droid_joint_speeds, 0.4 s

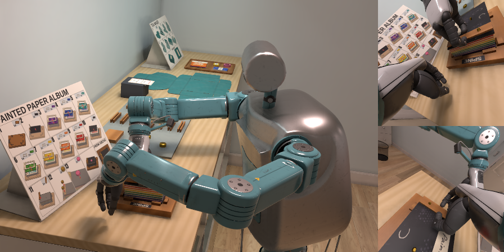R joints 98 7 -67 83 86 -73 6, 514 107 72, -17 6 -98, 34 94 -1, 9, tips 18 30 106, 18 63 108, 6 44 64. L joints 106 46 -82 82 110 -67 -36, 614 197 48, 0 0 -100, -36 93 -1, 10, tips 15 -34 125, 21 -59 125, 4 -59 125. Torso joints 154. Base. Camera 641 1315 717, -18 -92 -35, -98 16 9

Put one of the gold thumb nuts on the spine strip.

[0.00, 0.00, 0.00, 0.00, 0.00, 0.00, 0.00, 0.82, -0.003, -0.013, 0.000, -0.003, 0.015, 0.000, 0.000, -0.001, 0.014, 0.00, 0.00, 0.00, 0.00, 0.00, 0.00, 0.00, 0.90, 0.000, 0.000, 0.000, 0.000, 0.000, 0.000, 0.000, 0.000, 0.000, 0.000, 0.000, 0.000, 0.000]
